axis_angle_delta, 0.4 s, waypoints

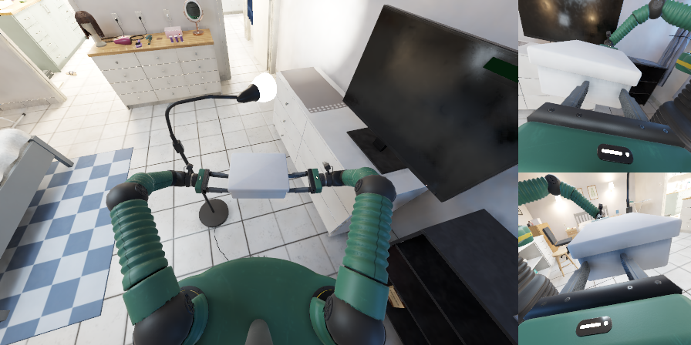R 542 -139 891, 0 98 -18, 100 0 0, 69. L 541 145 890, 0 -98 -18, -100 0 0, 68. Base. Head 0 54. Camera 107 2 1590, 58 0 -82, 0 -100 0

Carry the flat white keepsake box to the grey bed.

right position: -0.1 0.9 0.0; rotation: 0.28 -0.07 0.96 1.0
left position: 0.0 -1.1 0.1; rotation: -0.18 -0.01 -0.98 0.7
base: 0.0 0.1 0.5
